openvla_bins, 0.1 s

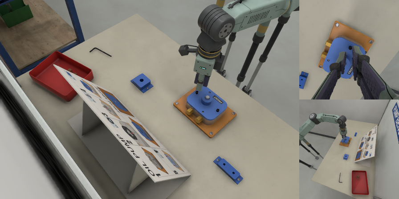R 168 -52 825, 1 57 82, 40 -76 52, 13. Base. Camera 766, -1 -57 -82

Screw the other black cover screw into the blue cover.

127 131 133 128 123 121 28 128 128 128
